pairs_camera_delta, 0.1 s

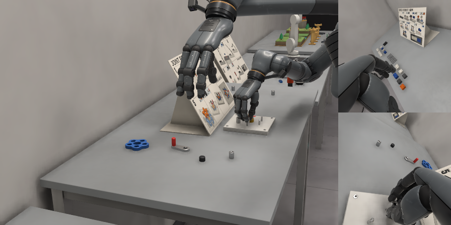R 283 16 1562, 3 96 26, -79 19 -59, 7, tips 17 34 123, 25 59 124, 6 57 124, -14 43 56. L 64 -60 895, 3 95 31, 53 -27 80, 96, tips 17 13 122, 29 -106 123, 6 -107 125, -18 -107 121. Camera 1373, -3 -95 -31

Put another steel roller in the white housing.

R: position x=+1 y=+8 z=+2 grip=-7 thumb thumb_x=+0 thumb_y=+8 thumb_z=-2 index index_x=+0 index_y=-4 index_z=-1 middle middle_x=+0 middle_y=-4 middle_z=-2 ring ring_x=+0 ring_y=+0 ring_z=+0 | L: position x=+0 y=+0 z=+0
